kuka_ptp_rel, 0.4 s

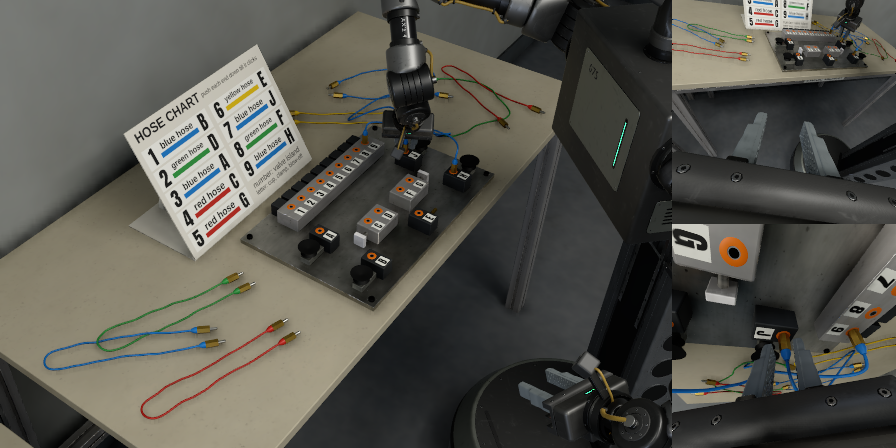R joints 105 27 -140 126 -76 -4 -73, 372 -386 83, -13 -49 -86, 97 -26 0, 22. L joints 128 101 -122 111 -58 44 -132, 386 435 250, 30 -81 -50, -94 -34 0, 40. Torso joints 790. Base. Camera 825 1119 1232, -14 -73 -67, -98 18 1

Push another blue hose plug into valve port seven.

R: PTP_REL {A1 10.28, A2 -0.39, A3 2.94, A4 4.88, A5 -1.80, A6 9.85, A7 0.49}
L: PTP_REL {A1 0.01, A2 -0.01, A3 -0.04, A4 0.10, A5 0.09, A6 -0.09, A7 0.11}
